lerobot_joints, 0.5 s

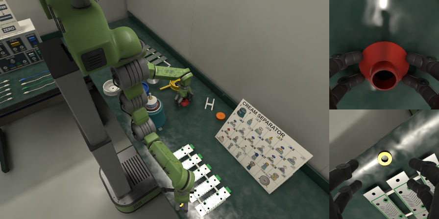R joints 90 -8 16 93 136 125 -9, 84 -540 865, 0 0 -100, 56 83 0, 74, tips 19 -45 146, 18 45 146, -18 45 146, -18 -45 147. L joints -24 21 17 35 155 87 4, 517 7 785, 0 0 -100, 100 9 1, 57, tips 18 37 137, 18 -37 136, -18 -37 136, -18 36 136. Torso joints 839. Base. Camera -136 -773 1919, 34 54 -77, 83 -55 -2
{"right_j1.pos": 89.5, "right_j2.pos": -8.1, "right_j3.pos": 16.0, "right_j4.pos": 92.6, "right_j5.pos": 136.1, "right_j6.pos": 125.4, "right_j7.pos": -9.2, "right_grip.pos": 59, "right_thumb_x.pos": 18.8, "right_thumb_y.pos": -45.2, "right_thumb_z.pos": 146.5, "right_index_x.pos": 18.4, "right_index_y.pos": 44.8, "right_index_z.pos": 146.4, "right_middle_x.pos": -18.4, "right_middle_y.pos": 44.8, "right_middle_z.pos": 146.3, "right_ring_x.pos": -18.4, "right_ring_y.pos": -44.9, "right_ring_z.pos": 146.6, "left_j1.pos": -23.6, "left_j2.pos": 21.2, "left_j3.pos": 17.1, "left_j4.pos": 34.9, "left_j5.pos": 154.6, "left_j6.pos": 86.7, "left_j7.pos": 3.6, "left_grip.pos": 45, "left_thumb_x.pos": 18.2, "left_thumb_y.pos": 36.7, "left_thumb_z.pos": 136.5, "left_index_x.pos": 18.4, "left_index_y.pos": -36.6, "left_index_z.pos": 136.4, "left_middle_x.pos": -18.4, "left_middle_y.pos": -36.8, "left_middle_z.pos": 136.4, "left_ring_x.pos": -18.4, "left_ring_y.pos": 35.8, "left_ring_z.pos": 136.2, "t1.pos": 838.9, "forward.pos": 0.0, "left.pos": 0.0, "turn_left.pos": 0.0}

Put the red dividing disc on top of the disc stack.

{"right_j1.pos": 89.6, "right_j2.pos": -8.1, "right_j3.pos": 16.1, "right_j4.pos": 92.6, "right_j5.pos": 136.2, "right_j6.pos": 125.4, "right_j7.pos": -9.3, "right_grip.pos": 59, "right_thumb_x.pos": 18.8, "right_thumb_y.pos": -45.3, "right_thumb_z.pos": 146.5, "right_index_x.pos": 18.4, "right_index_y.pos": 45.8, "right_index_z.pos": 146.3, "right_middle_x.pos": -18.4, "right_middle_y.pos": 45.9, "right_middle_z.pos": 146.3, "right_ring_x.pos": -18.4, "right_ring_y.pos": -45.4, "right_ring_z.pos": 146.6, "left_j1.pos": -23.6, "left_j2.pos": 18.7, "left_j3.pos": 19.9, "left_j4.pos": 37.1, "left_j5.pos": 153.4, "left_j6.pos": 89.8, "left_j7.pos": 2.4, "left_grip.pos": 34, "left_thumb_x.pos": 18.2, "left_thumb_y.pos": 30.6, "left_thumb_z.pos": 135.4, "left_index_x.pos": 18.4, "left_index_y.pos": -26.8, "left_index_z.pos": 134.4, "left_middle_x.pos": -18.4, "left_middle_y.pos": -27.0, "left_middle_z.pos": 134.4, "left_ring_x.pos": -18.4, "left_ring_y.pos": 27.7, "left_ring_z.pos": 134.2, "t1.pos": 838.9, "forward.pos": -0.1, "left.pos": 0.2, "turn_left.pos": 0.0}
